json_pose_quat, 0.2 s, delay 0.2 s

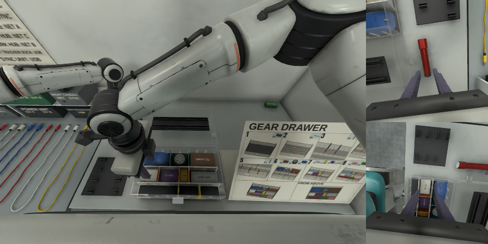R 278 115 106, -1 0 -100, 100 -6 -1, 47. L 512 231 52, 0 0 -100, 0 100 0, 42. Base. Head 0 52. Camera 145 0 514, 62 0 -79, 0 -100 0
{"right": {"position": [0.278, 0.115, 0.106], "rotation": [0.003, -0.730, -0.684, 0.004], "gripper": 0.047}, "left": {"position": [0.512, 0.231, 0.052], "rotation": [0.000, -0.001, -1.000, 0.000], "gripper": 0.042}, "base": [0.000, 0.000, 0.000], "head": [0.001, 0.907]}

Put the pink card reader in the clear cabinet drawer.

{"right": {"position": [0.308, 0.067, 0.133], "rotation": [0.011, -0.796, -0.605, 0.023], "gripper": 0.082}, "head": [0.003, 0.906]}
